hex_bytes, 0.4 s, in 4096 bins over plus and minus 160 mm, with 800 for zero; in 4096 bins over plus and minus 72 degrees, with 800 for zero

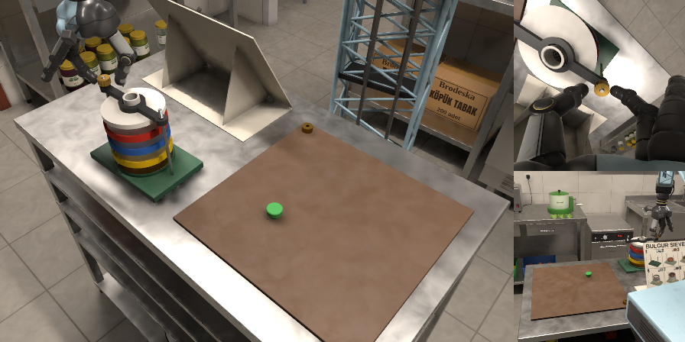R -329 516 835, 1 100 1, -99 1 15, 38, tips 0 -32 176, 30 118 163, 0 30 178, -30 121 160. Base. Camera 718, 0 69 72, 100 1 0

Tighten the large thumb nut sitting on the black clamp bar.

80C8177F28017FA638BF68008008008008437C280080080080080E7EE800800800
